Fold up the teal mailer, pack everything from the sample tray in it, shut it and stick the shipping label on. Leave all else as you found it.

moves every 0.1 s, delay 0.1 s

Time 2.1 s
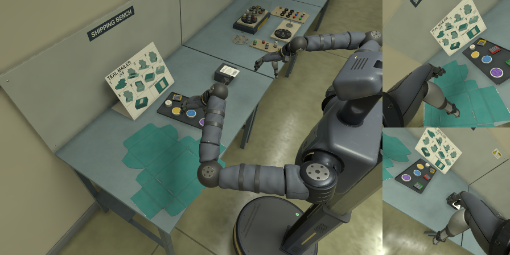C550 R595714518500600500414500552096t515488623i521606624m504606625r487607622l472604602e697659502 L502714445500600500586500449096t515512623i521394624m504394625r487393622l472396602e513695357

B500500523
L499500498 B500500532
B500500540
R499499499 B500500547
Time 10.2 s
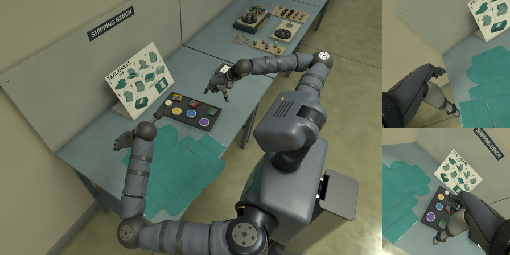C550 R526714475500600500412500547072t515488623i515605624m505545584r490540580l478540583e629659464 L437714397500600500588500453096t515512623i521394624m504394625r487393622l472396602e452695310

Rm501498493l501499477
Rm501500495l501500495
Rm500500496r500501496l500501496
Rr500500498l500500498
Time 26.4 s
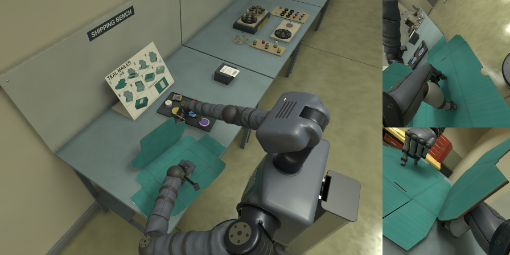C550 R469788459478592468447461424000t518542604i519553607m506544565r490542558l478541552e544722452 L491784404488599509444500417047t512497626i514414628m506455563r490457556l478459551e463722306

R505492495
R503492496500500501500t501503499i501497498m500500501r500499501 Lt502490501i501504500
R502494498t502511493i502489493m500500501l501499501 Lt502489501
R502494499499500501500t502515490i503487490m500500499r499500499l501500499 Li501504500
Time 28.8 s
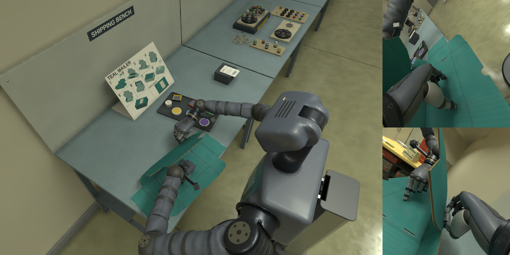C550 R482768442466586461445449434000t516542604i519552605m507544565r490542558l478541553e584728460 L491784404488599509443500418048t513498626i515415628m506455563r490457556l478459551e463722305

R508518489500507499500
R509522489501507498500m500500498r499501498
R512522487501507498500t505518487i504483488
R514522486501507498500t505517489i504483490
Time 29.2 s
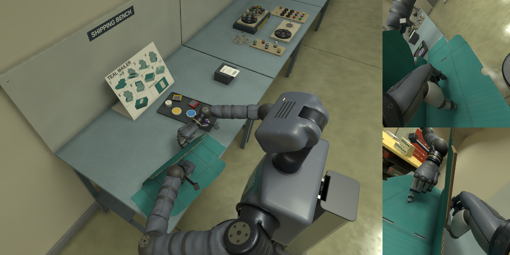C550 R486772438464587466438450440000t516543604i519553605m507545563r490543556l478542551e592729460 L491784404488599509443500417047t513498626i514415628m506455563r490457556l478459551e463722305

R514526486501506497500t504516490i503484491
R510523490501504498500t505517489
R505513494500502499500t505518487i504483488
R498506501t506518487i504482487
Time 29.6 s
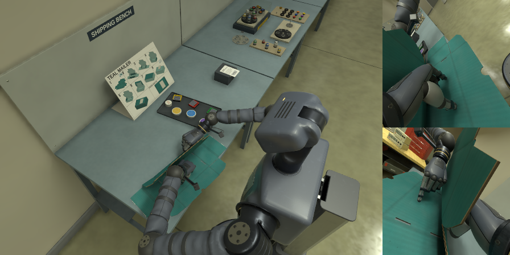C550 R490778434464588470433453442000t515544605i519552607m507545563r489543556l478542551e597729459 L490784404488599509443500418047t513497626i515415628m506455563r490457556l478459551e463722305

R486496512t506519486i504481486
R476491522i504480486
R473493526t506520485
R475501524t506518487i504483487e474501500
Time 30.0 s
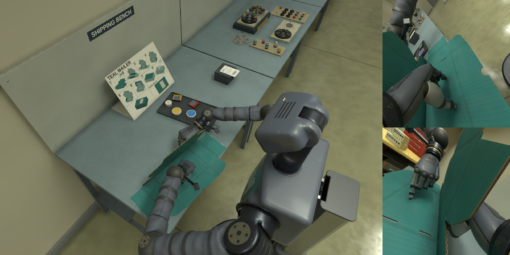C550 R483775442464588469433453443000t515543606i520551608m507545563r489543556l478542551e589730459 L490784404488599509443501418047t513497626i515415628m506455563r490457556l478459551e463722305

R478508521t505515491i503486491e474502498
R488504522t504512492i502489492m500500501r500499501l500500501e484499499
R504490528t502499498i500502497m500500502r500500503l501499503e501491507
R518478537t501484501i498518500m500499507r501497505l501497504
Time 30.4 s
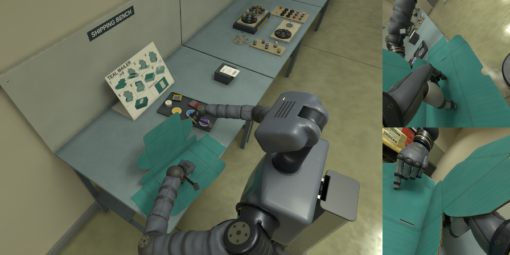C550 R479775452464588469433453443000t515543606i520551607m507545564r490543558l478541552e583728460 L490784404488599509443500418047t513497626i515415628m506455563r490457556l478459551e463722305

R527472543t501476501i497524501r500499504l500499504
R532473544t499480502i497520501m499500506l500499502
R535477544t499488501m499500505r500500502l500500502
R539481538t500496500m500500504r500500502e526478510
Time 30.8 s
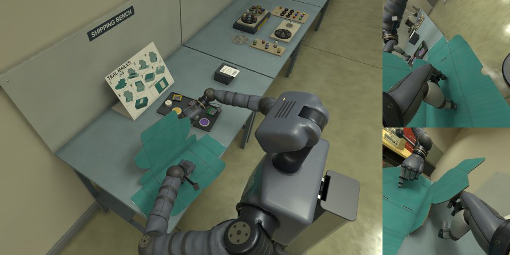C550 R493762471464588470433453443026t515519607i516576608m506544572r490541562l478539556e592720466 L490784404488599509443501418047t513497626i515416628m506455563r490457556l478459551e463722305

R544483527t500498499r500500502l501500502
R542488510500502499500r500500502e542473505
R534496488500506498500t501500499r500500502l501500502e547468502
R527501473500509498500t501500500e547461500
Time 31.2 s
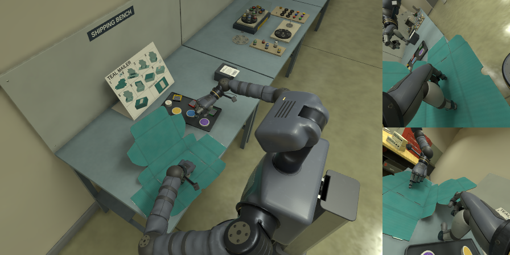C550 R512757475463589472430454446028t516517606i516576607m506544574r490541565l479539559e610708468 L490784404488599509443501418047t513497626i515416628m506455563r490457556l478459551e463722305

R520502472500508498500r500499501l500500501e535465499
R511502483500505498500r500499501e518476500
R504502492500503499500
R503502495499502499500
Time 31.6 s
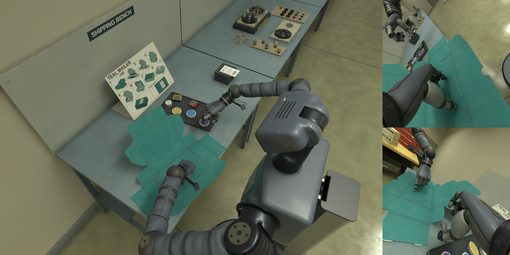C550 R518757466463590476424456452028t516518607i516576607m506544574r490540566l479539559e621696468 L490784404488599509443501418047t513497626i515416628m506455563r490457556l478459551e463722305

R503502496499502499500
R503501495500502500500
R503501495500502500500
R504501495500502499500
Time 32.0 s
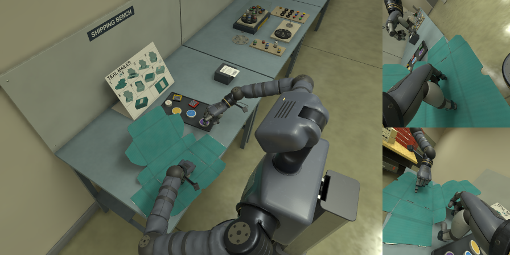C550 R520757463462590477423456455028t516518607i516576607m506544574r490540566l479539560e622691468 L490784404488599509443501418047t513497626i515416628m506455563r490457556l478459551e463722305

R504501496500503499500
R502502495
R502502493500502499500
R502502494500502499500
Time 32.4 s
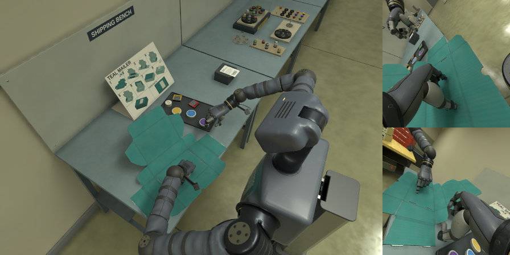C550 R522757461462590478421457458028t516518607i516576607m506544574r490540566l479539560e623684469 L490784404488599509443501418047t513497626i515416628m506455563r490457556l478459551e463722305

R504502494500502499500e507499498
R504501495500502499500e508498497
R504502494500502499500
R503501495500502499500
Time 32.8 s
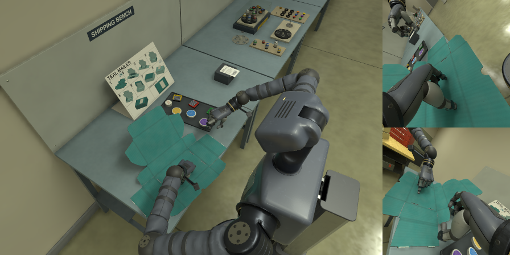C550 R525758458463591480419458460028t516518607i516576607m506544574r490540566l479539560e626684467 L490784404488599509443501418047t513497626i515416628m506455563r490457556l478459551e463722305

R504502490500504499500
R507505474500509498500e524513483
R510507460500513497500e527511480
R507505465501511497500e518505486 L497513496
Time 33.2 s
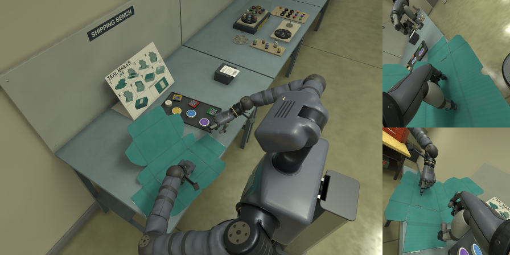C550 R528759447463592484413460470028t516518607i516576607m506544574r490540566l479539560e635688461 L490784404488599509443501418047t513497626i515416628m506455563r490457556l478459551e463722305

R502503480501506498500e507502494 L496511497
R498503490500504499500e503501498 L496509497
R498503492499503499500e499501500 L497508497
R498502491500503500500e498500501 L498506498
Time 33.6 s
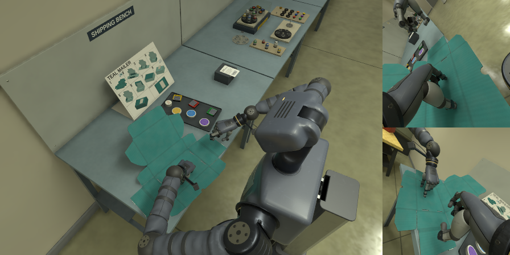C550 R529760440464592488410462477028t516518607i516576607m506544574r490540566l479539560e637689459 L490784403488599508443500418045t514495626i515416628m506455563r490457556l478459551e463722305

R500502489500502499500e502504498 L498504498
R500502489500502499500e505510494 L498503498
R499502490500503499500e508516490 L499501498
R499501491500503500500 L500500499t501495500
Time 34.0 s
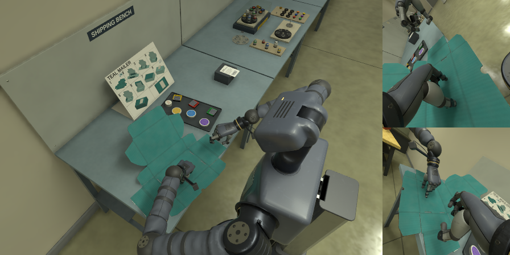C550 R528761435464593489409463481028t516518607i516576607m506544574r490540566l479539560e639693457 L490784403488599508443500418036t514490627i515420629m506455563r490457556l478459551e463722305

R499502491500503500500 L500498499t501498500i500498500
R500502490500503499500e511527479 L500497499t501500500i500495499
R500502489500503499500e508524481 L500496500t500518498i499479496m500501511r500503510l501502509
R497504488500505499500e506533474 L495496501501500501500
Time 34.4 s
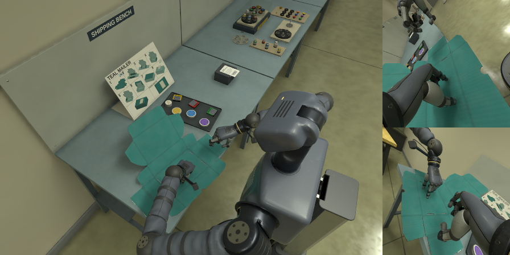C550 R528762431465593491408464485028t516518607i516576607m506544574r490540566l479539560e643704448 L490782403488599508444500417041t515492627i515416629m506456566r490458559l478460553e462721304

R487507483501510498500e500559456 L481497505502501503500
R478510476501514497500e487575444 L470498508503502505500t500505499
R476511469501514497500e479570439 L472499507503502505500m500500501
R479512465501511497500e476556436 L477500505503501504500
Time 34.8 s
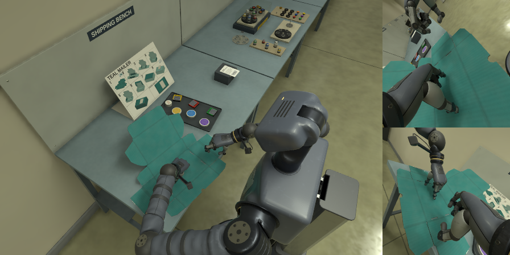C550 R521766421467594498406467501028t516518607i516576607m506544574r490540566l479539560e639733425 L479781406483598512442500419059t515505625i515405627m506456574r490460566l479461560e461719305

R481512463501509498500e476543434 L480499504503501503500
R484515461501510498500e478531428 L483501504502501503500
R493523455501513497500e488515418 L490508503501501502500
R499528452501514497500e497500426 L497515501
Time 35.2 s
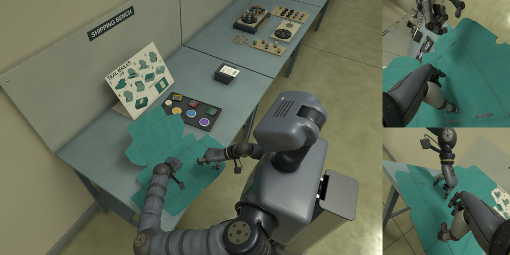C550 R514774404471596504406471517028t516518607i516576607m506544574r490540566l479539560e630746393 L472783408479597515440500420059t515506625i515405627m506456574r490460566l479461560e461718306

R494524461501509498500e495500462 L501515499
R489517475e490505494 L501511499
R491510491e493505504 Li501495498
Re498502501 L499511500i502493498
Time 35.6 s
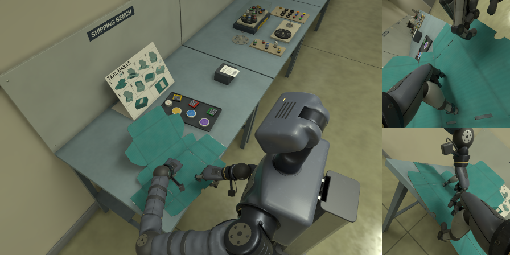C550 R511781391473596507407472524028t516518607i516576607m506544574r490540566l479539560e626747384 L473785408479596516440501420061t513507624i513406627m506456574r490460566l479461560e462719306

Lt503498500i503492497
Li503491496
R499501502500500500500 Li503491496
R499501502 Lt503497501i503492496
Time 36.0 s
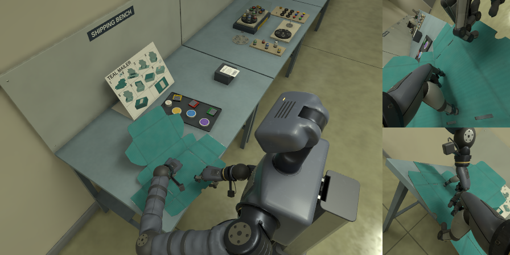C550 R511781392473596507407472524028t516518607i516576607m506544574r490540566l479539560e626747384 L473785408479596516441500420065t514508623i514400624m506456574r490460566l479461560e462719306

R499508502500500502500e503500506
R498517501501500504500e506499511 Lt504495502
R498515501501500504500e504498508 L498510497t504494502i502500501
R498506501 Lt504493502i501502502
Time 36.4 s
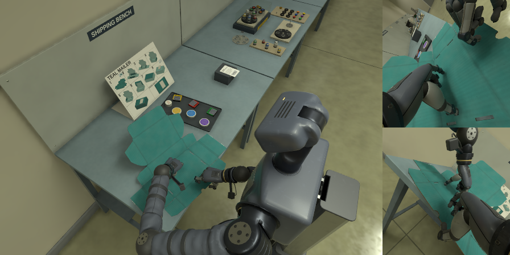C550 R511786392469595508408468524028t516518607i516576607m506544574r490540566l479539560e628747386 L473785408478596515441499420067t514508624i516395622m506456574r490460566l479461560e462719307

Li501503502
L499501501500500500500t504493501i501504502
Lt505493501i501505502
L499502501t504495501i501506502
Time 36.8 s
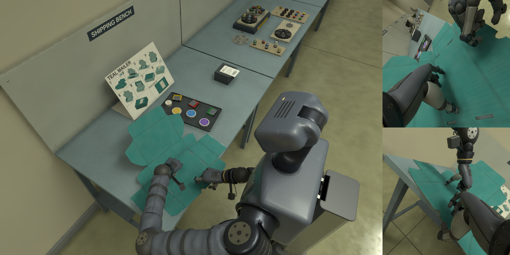C550 R510786392469595508409468524028t516518607i516576607m506544574r490540566l479539560e628747387 L472784409477596515440499420063t517505624i516397624m506456574r490460566l479461560e461719307

Li500505502
Lt501496501i499506502
hold
R500501500 L500507498500500499500t501496501
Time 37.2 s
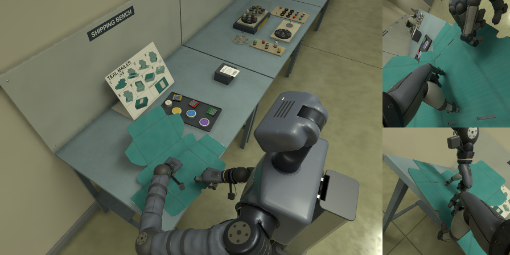C550 R510786392469595508409468524028t516518607i516576607m506544574r490540566l479539560e628747386 L472784409478596516440499420061t517505625i516400625m506456574r490460566l479461560e462719307

R501503500e501500505 L500512496500500498500i500504501
R500508501501500502500e501500509 L499515495t501496501i500504501
R496514504502500504500e501500509 L498515495499500498500
R491512507501500504500e497503510 Lt503495501
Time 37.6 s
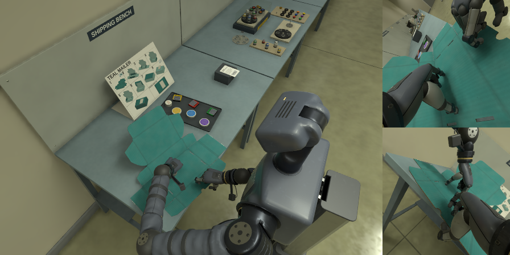C550 R511789392465593510410464524028t516517607i516576607m506544574r490540566l479539560e628747389 L473785408479596516441500420062t513506624i513401626m506456574r490460566l479461560e462719307

R487506511 L497514496t504495501
R488500511500500499500 Lt505495501i503503501
R493495506499500497500
R496490502498500495500 Li503503501
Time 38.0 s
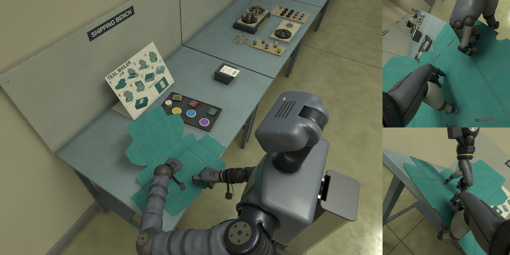C550 R507790396466593509410464524028t516517607i516576607m506544574r490540566l479539560e625749394 L473785408479597515441500419062t513506624i514401625m506456574r490460566l479461560e462719307

R497486500498500492500 Lt505495502
R496483502499500493500 Lt506495502i504504501
R493480505 Lt506495501
R493479510 Lt506495501
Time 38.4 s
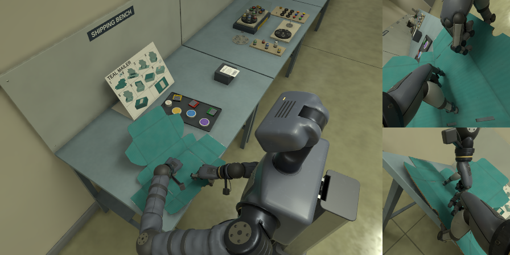C550 R506783397473596508407472525029t517516608i516576607m506544574r490540566l479539560e621751398 L473785409479597516441500419062t514506625i515401625m506456574r490460566l479461560e462719307

R494479515t499500499i500499500
R496482520t498502500i500497500 Lt506495501
R497486524t498510498i501490497m500500498r500500498l500500498
R498490523500501499500t498517497i502486495m500500497r500500497l501500497
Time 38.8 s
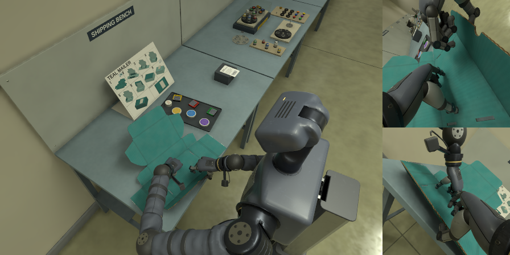C550 R505776404473596507407472525027t518516608i517572607m506544574r490540565l479539559e619752405 L473785409479596515441500419062t514505624i515400625m506456574r490460566l479461560e462719307

R497495519t500523493i503483492m500500497r500500497
R497498516500501500500t499513496i501493497m500500497r500500497l501501497 Lt506496501
R497498516t499509497i500498500m500500497r500500497 Lt507496501
R497499515500501499500t499503499i500498503m500500497r500500497l500500498
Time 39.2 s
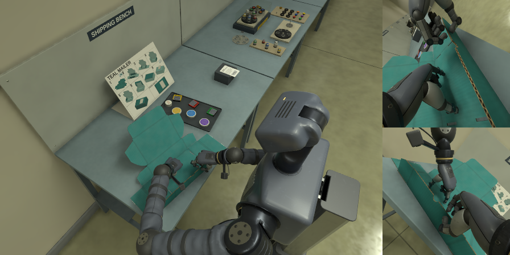C550 R505773410473596508408472526004t519533605i519559602m507544569r490540561l479540555e618751410 L473785409479596516441500419062t514506624i515400625m506456574r490460566l479461560e462719307

R497501516500502499500t498492501i498506506m500500505r500500505l500499504 Li503505502
R497503516t498495501m500500503r500500503l500499503
R497504516t498497502r500499503e500497513
R494506517500501500500t498501501m500500502r500500502l500500502e496498512
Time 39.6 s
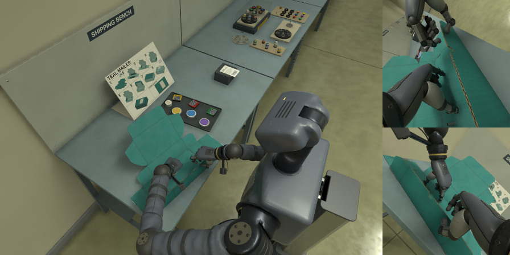C550 R505773416473596508408472527012t519527606i518564607m507544572r490540564l479539558e618750414 L473785409479596515441500419062t514505624i515401626m506456574r490460566l479461560e462719307

R488508518500502500500t497501500e491501510 Lt508496501
R485512518t497502500
R485514517500501499500 Li504505501
R488512513
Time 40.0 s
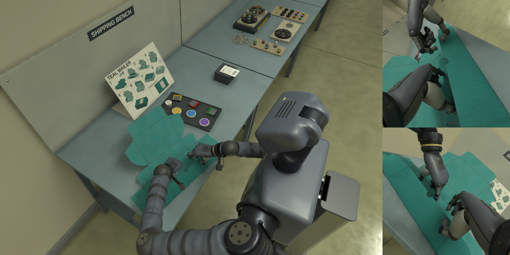C550 R500777422474596508408472529012t518527607i518565608m507544574r490540566l479539560e614751418 L473785409479596516441500419062t515506624i515400626m506456574r490460566l479461560e462719307

Rt497502499i500501500
R502500501t497500499i500503500
R512492494t496501499i500501500 Li503505501
R515491490t496497500i499503500
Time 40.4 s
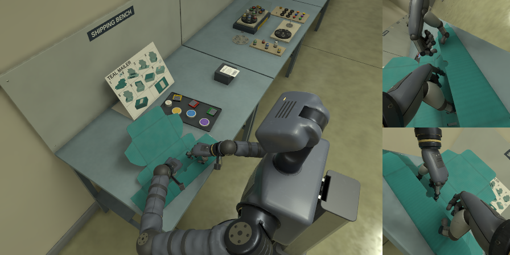C550 R502775421473596509408472529013t517527606i517567608m507544574r490540566l479539560e616751417 L473784409479596516441500419062t515506624i515401625m506456574r490460566l479461560e462719307

R513495489t498498500i500501500 Lt508495501i503505501
R510499490t498494500i499504500
R508500491t500496500i500501500
R510502495497503500500t499492501i499505500
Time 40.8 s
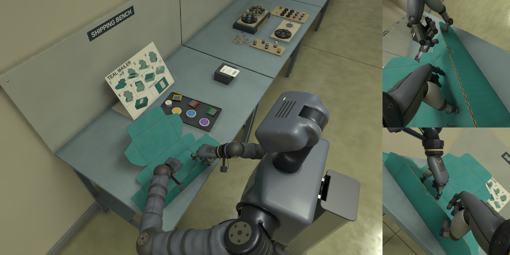C550 R507773417474596509409472529020t514522606i517570608m507544574r490540566l479539560e621749413 L473784409479596516441500419062t515506624i515401625m506456574r490460566l479461560e462719307

R514506503493508500500t501496500i500502500
R517508508490511500500t498493500i499506500
R518508509489512500500t501497500i500503500 Li503506502
R519508514488511501500t501496502i499507502
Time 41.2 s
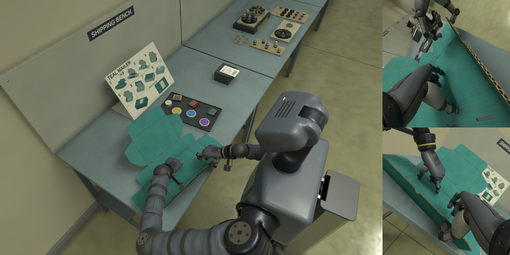C550 R515776418473596500414477546029t514515607i516575608m507544574r490540566l479539560e628746407 L473784409479596516441500420062t515506624i515401625m506456574r490460566l479461560e462719307

R521508521487507502500t501499501i499503501
R522507527486505503500t500496506i499507507 Li502505502
R523506529486505503500 Lt508495501
R517504521490504502500i500503504
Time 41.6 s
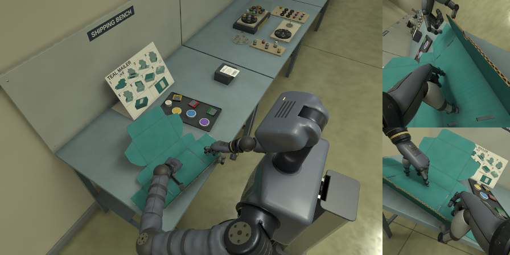C550 R525779428468593482420484558037t515511612i515583614m507544574r490540566l479539560e640735415 L473785409479596516441500420062t515506624i515401626m506456574r490460566l479461560e462719307

R506502509t500499502
hold
hold
Lt508494501i502504500
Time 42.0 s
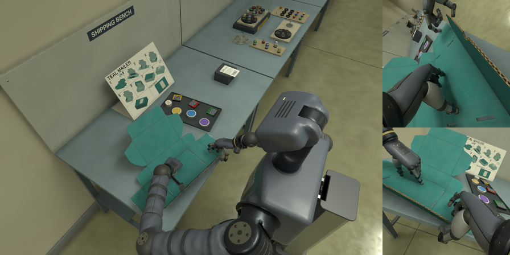C550 R527779430467592480421485560038t515510614i515583615m507544574r490540566l479539560e642733416 L473785409479596516440500420062t515506624i515402626m506456574r490460566l479461560e462719307

hold
R498500501 Lt508494502
R496499504500499500500
R490497508
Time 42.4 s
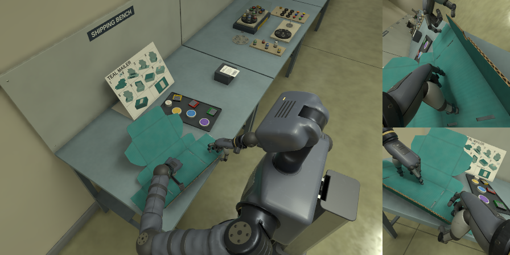C550 R527778430467592480421485559038t515510614i515583615m507544574r490540566l479539560e642733417 L473785409479596516440500420062t515506625i515401625m506456574r490460566l479461560e462719307

R478494516500499499500
R468491520
R462494517 Lt509494501
R461498509
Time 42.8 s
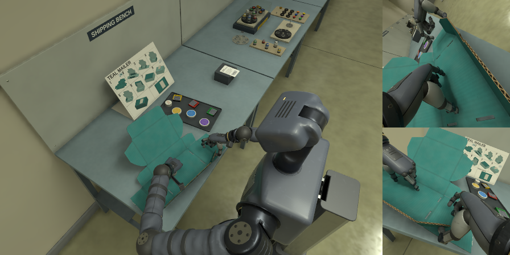C550 R515775437468592479420486559039t515509614i515583615m507544574r490540566l479539560e630739427 L473785409479596516440500420062t515506625i515401625m506456574r490460566l479461560e462719307

R463501498 Lt509494501i503504502
R466503489
R472505480t501502499
R478506473e480517482 Lt509495501
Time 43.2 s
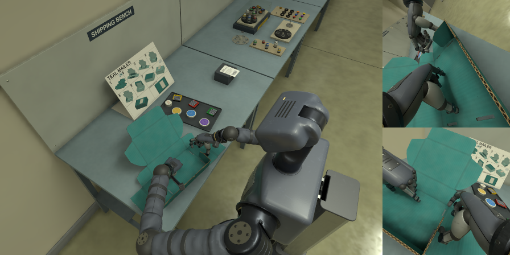C550 R501776433468593479420486559039t514510614i515583615m507544574r490540566l479539560e616748425 L473784409479596516440500420062t515506624i515401626m506456574r490460566l479461560e462719307

R486508469
R496507474500500501500
R510504498500501502500
R520502523500501503500
